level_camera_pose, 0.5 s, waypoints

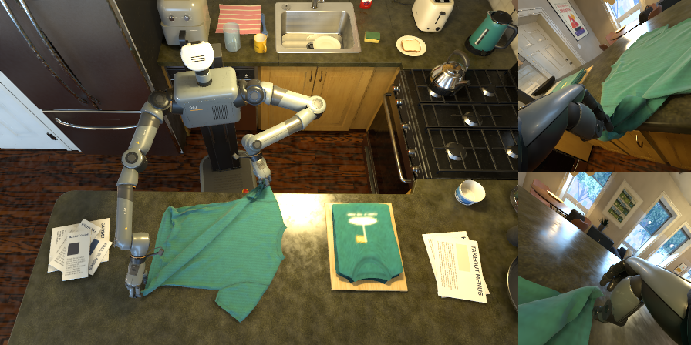R -524 1424 171, -6 94 -33, -20 -34 -92, 40, tips 17 18 123, 26 75 124, 6 75 124, -13 41 67. L -9 1402 659, 2 99 -17, -54 16 83, 0, tips 11 -48 120, 22 -35 118, 6 -64 127, -13 -48 119. Base. Camera 1459, -1 89 46, 100 1 0
R369856293494594467480466408040t500500500i500500500m500500500r500500500 L498851415502599483446516583000t500500500i500500500m500500500r500500500 B500500500

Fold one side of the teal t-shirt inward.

R365844296495595470480470407040t500499501r500500499 Lt510471483i499510494m500519492
